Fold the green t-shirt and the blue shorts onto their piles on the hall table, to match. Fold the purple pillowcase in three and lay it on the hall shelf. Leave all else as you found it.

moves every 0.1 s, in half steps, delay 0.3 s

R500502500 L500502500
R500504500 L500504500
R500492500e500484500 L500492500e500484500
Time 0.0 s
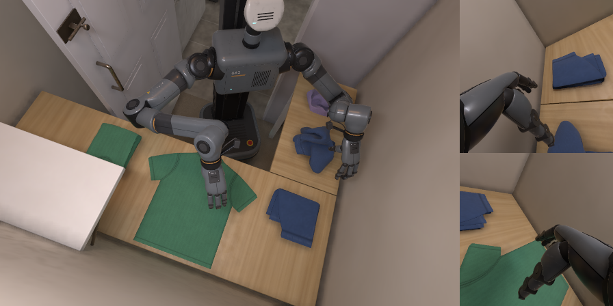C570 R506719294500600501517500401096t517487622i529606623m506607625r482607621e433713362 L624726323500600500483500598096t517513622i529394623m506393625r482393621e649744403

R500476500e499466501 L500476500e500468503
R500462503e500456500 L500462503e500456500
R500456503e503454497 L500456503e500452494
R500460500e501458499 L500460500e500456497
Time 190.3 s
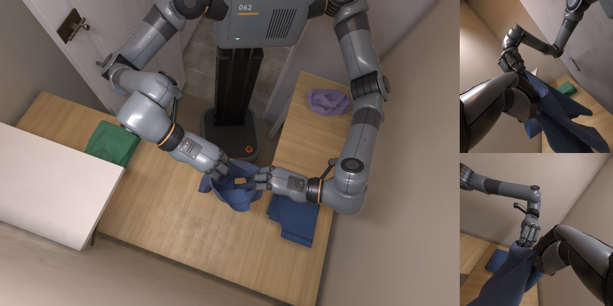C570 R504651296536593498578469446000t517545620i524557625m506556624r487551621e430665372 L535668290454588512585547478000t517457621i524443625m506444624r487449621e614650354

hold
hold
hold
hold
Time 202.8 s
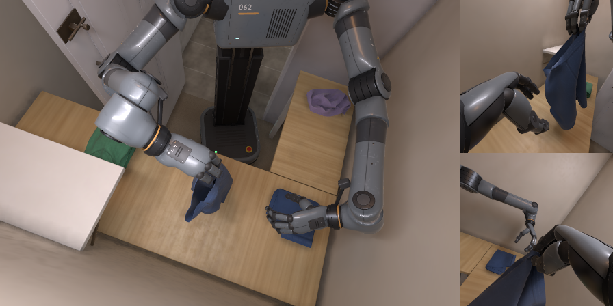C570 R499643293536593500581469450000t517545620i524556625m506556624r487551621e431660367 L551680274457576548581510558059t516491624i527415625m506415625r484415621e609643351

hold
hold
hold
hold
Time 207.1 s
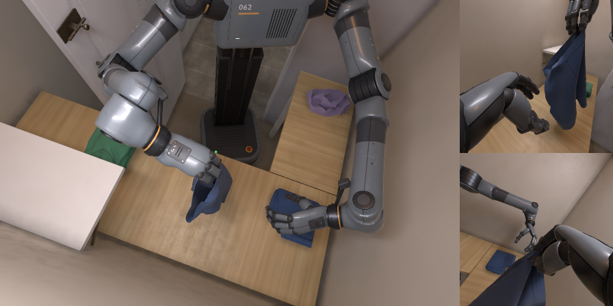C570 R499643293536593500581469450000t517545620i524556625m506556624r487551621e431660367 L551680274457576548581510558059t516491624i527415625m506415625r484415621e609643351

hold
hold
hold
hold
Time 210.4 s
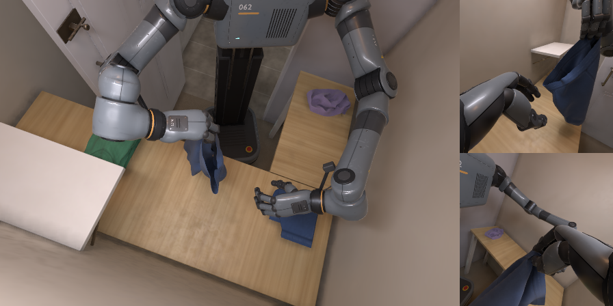C570 R495645317530593519595469504000t517545620i524556625m506556624r487551621e430662369 L541677286464578551586507551038t517480624i526426624m506424624r485424621e616646353

R497508520501484499500e494492503 L494506508500502500500t500502500m500502500
R498508516501488499500 L496506507500502500500
R498508513500492500500 L497504506t500502500
R497508508500494500500e493490504 L498506504
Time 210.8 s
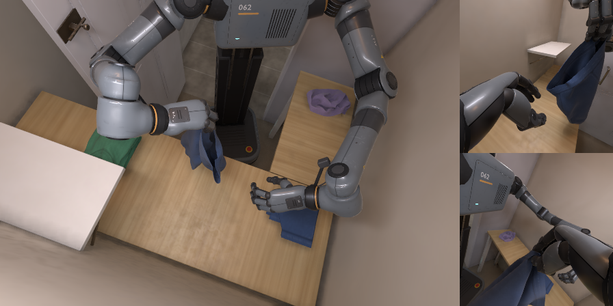C570 R493645325526594524593469520000t516546620i524556625m506556624r487551621e426657371 L538676289466579551587506549034t517477623i526427625m506426624r485427621e617646354

R498508504e491486503
Re497494500
hold
L500508500
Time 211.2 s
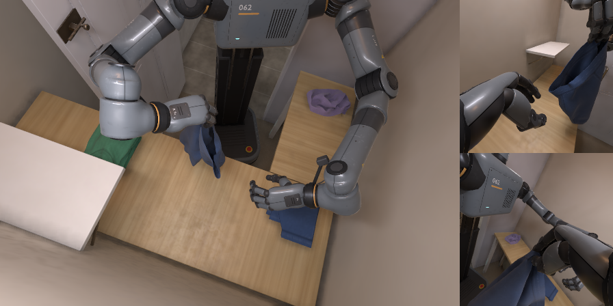C570 R493645327525593526592469525000t516546620i524556625m506556624r487551621e425656372 L537676290466579552587506548035t517479623i526428624m506427624r485427621e617646354

hold
hold
hold
hold
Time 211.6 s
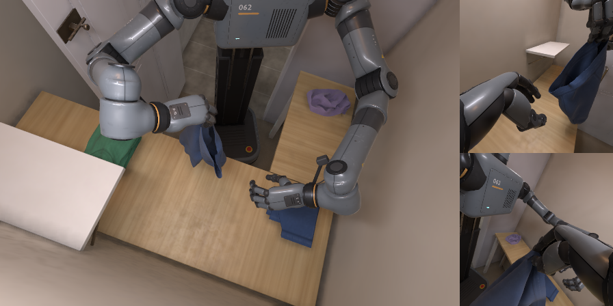C570 R492645327525593526592469525000t516546620i524556625m506556624r487551621e425655372 L537676290466579552587506548035t517479623i526428624m506427624r485427621e617646354

hold
hold
hold
hold
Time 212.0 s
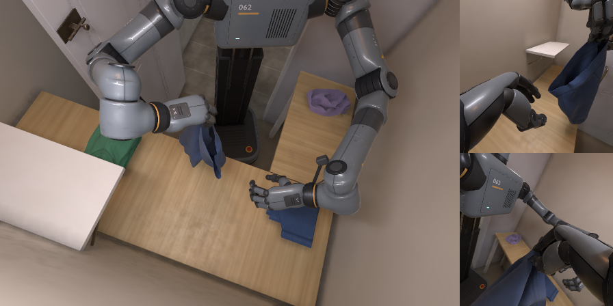C570 R492645327525593526592469525000t516546620i524556625m506556624r487551621e425655372 L537676290466579552587506548035t517479623i526428624m506427624r485427621e617646354

hold
hold
hold
L494508503499502499500r500501500
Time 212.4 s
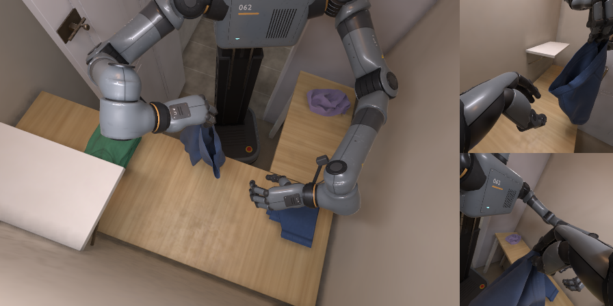C570 R493645327525593526592469525000t516546620i524556625m506556624r487551621e425655372 L537676290466579552587506548035t517479623i526428624m506427624r485427621e617646354

L486508505497504497500t500497500i500502500m500501500r500502500
L473508509499508496500t500499500i500501500
L461508512497510494500t500496500i500502500m500501500r500502500
L456508511495510494500t500499500m500502500
L452508513493512493500t500497500i500502500m500501500r500502500
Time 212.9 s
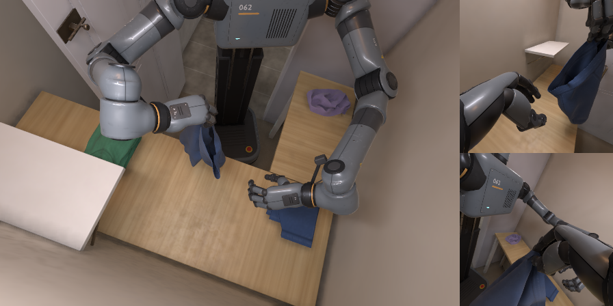C570 R493645327525593526592469525000t516546620i524556625m506556624r487551621e425655372 L536676290468580551588505547034t517479623i526428624m506427624r485428621e616646353

L452510513495512491500t501491498i500505499m500503499e465482486
L453510514493512493500t500499500i500501500m500501500
L457510513495512494500t500497500i500502500m500502500
L463510513495510494500t499504502i500498501m500500501
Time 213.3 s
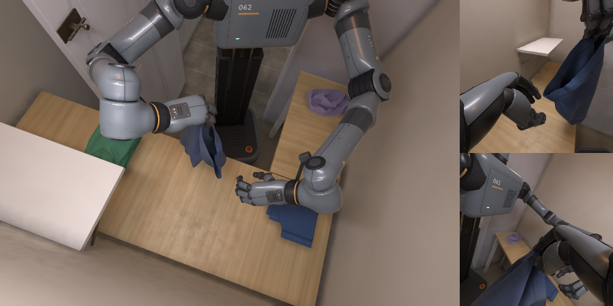C570 R492645327525593526592469525000t516546620i524556625m506556624r487551621e425655372 L527676293476582551592502539030t517476623i526430624m506429624r485430621e609644351

L470512515495508494500t500503501
L474518516496508496500i500499500
L475522518497508497500
L477524519497508497500
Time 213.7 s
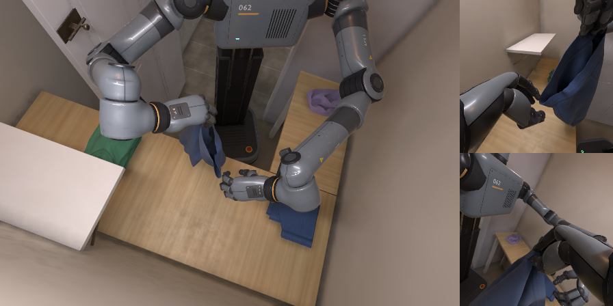C570 R492645327525593526592469525000t516546620i524556625m506556624r487551621e425655372 L517677296485586550595499531024t517473623i525432624m506431624r485431621e602641348

L480526519496506496500
L484524518497504497500
L490520515499504499500
L494518511
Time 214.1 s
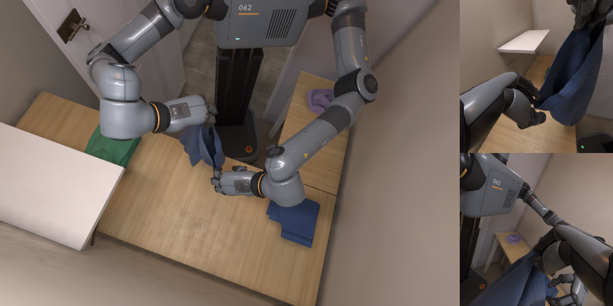C570 R493645327525593526592469525000t516546620i524556625m506556624r487551621e425655372 L512680299491587548597497525028t517475624i526431624m506430625r485431621e598642348

L497512506499502499500
hold
hold
hold
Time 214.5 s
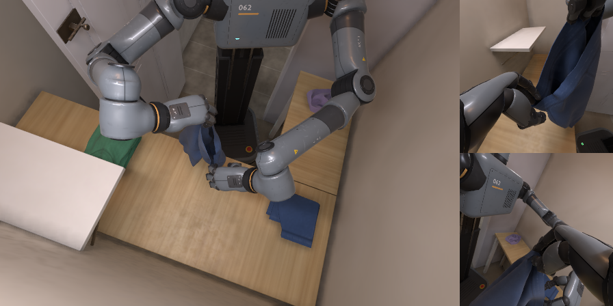C570 R492645327525593526592469525000t516546620i524556625m506556624r487551621e425655372 L509683303494588547597495522028t517475624i526431624m506430625r485431621e597643348

hold
L501508501
hold
hold
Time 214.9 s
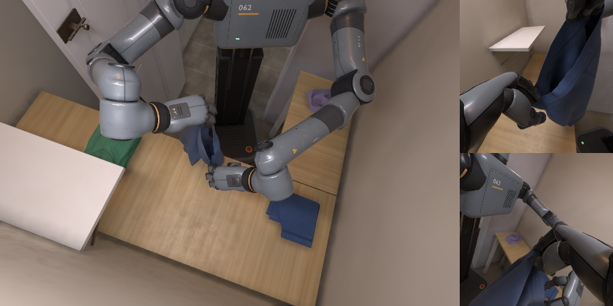C570 R492645327525593526592469525000t516546620i524556625m506556624r487551621e425656372 L509683303494588547598495521028t517475624i526431624m506430625r485431621e597643348

hold
hold
hold
hold
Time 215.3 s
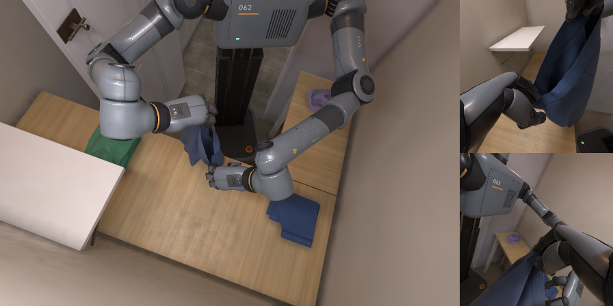C570 R493645327525593526592469525000t516546620i524556625m506556624r487551621e425656372 L509683303494588547598495521028t517475624i526431624m506430625r485431621e597643348

hold
hold
hold
hold
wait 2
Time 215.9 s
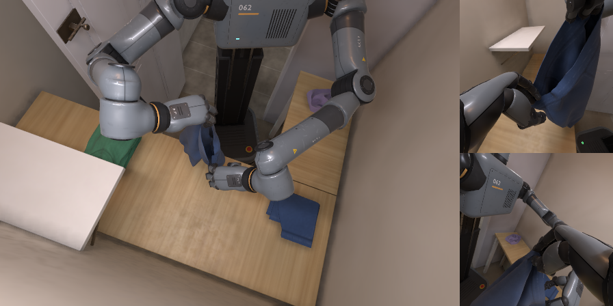C570 R492645327525593526592469525000t516546620i524556625m506556624r487551621e425656372 L509683303494588547598495521028t517475624i526431624m506430625r485431621e597643348

hold
hold
hold
L500508500500500503500
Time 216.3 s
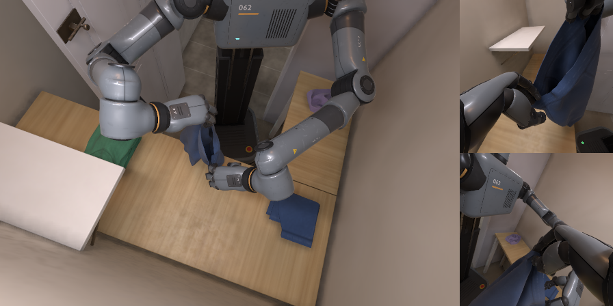C570 R492645327525593526592469525000t516546620i524556625m506556624r487551621e425655372 L509683303494588547598495521028t517475624i526431624m506430625r485431621e597643348

L501508501497500506500t500502500i500498500m500498500r500498500
L504508504495500510500t500503500i500497500
L507510507492500518500t500507500i501494500m500494500r499494500
L508512509489500524500t500502500i500498500m500499500r500498500
L510512510488498525500t500506500i501494500m500494500r499494500e546530520
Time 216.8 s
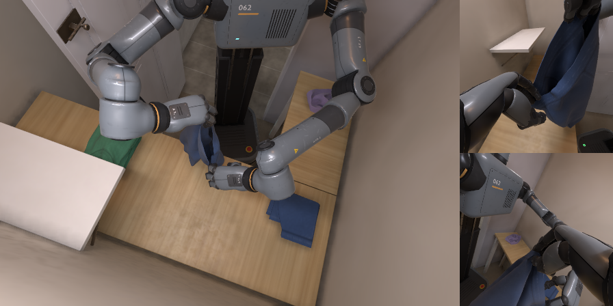C570 R492645327525593526592469525000t516546620i524556625m506556624r487551621e425655372 L509683303492589545598498521030t517476624i526430624m506429625r485430621e598644349

L508512512488498525500t500502500i500498500m500498500r500498500
L507514510489500521500t500507500i501493500m500493500r499493500
L505516511494500514500t500507500i501494500m500494500r499494500
L504518510498500507500
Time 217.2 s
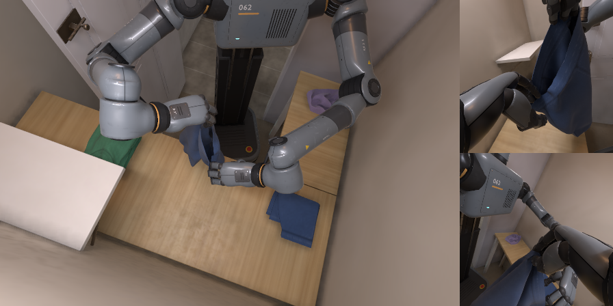C570 R493645327525593526592469525000t516546620i524556625m506556624r487551621e425655372 L510684304476589538596517522041t517482624i526424625m506424625r485424621e607650352

L500520508
L498524510
L498528510
L500528508
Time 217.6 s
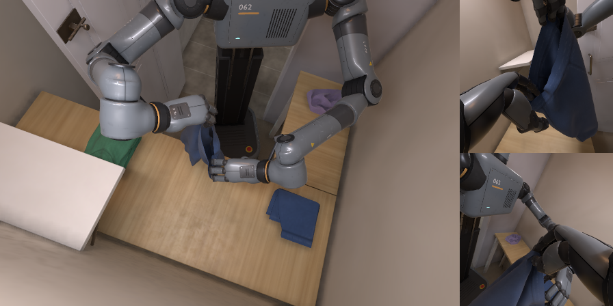C570 R493645327525593526592469525000t516546620i524556625m506556624r487551621e425655372 L511686306468588534594526521054t517489624i527418625m506418625r484418621e612655356

L500524508t500499500
L500522506500500497500
L500522503500500494500t500498500r500502500
L500520500502500493500t500495499i500503500m500502499r501506500
